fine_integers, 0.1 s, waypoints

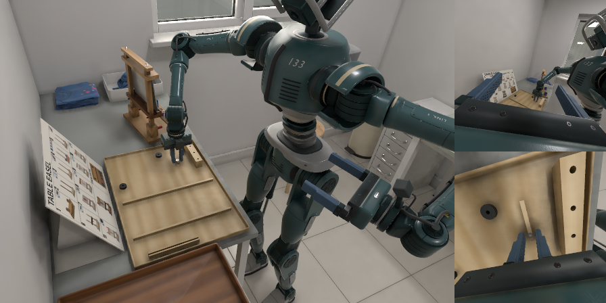R 351 -268 24, 0 0 -100, -100 9 0, 21. L 301 380 443, 34 -93 14, -94 -35 0, 110. Base. Camera 750 706 876, -43 -66 -61, -86 51 6
35065,-26790,2434,-21156,23205,41,2139,30134,38008,44265,13452,-9363,15443,11000,0,0,0

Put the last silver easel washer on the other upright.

35083,-26781,2462,-21232,23172,29,1839,30157,38012,44303,13397,-9409,15377,11000,-8,16,4
